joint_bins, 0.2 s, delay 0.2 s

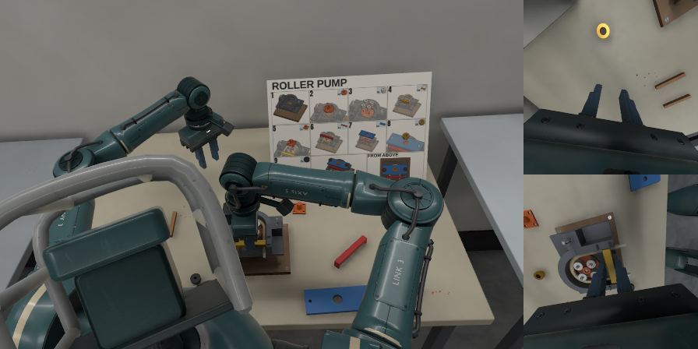R joints 100 13 -87 105 -79 92 -13, 361 21 105, 1 0 -100, -97 -26 -1, 17. L joints 96 29 -86 63 92 -98 -85, 586 208 111, 0 0 -100, -87 49 0, 32. Torso joints 267. Base. Camera -113 -195 814, 67 25 -70, 27 -96 -7

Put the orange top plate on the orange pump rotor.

133 145 137 129 135 140 98 78 127 125 128 128 128 128 138 75 128 128 128 128
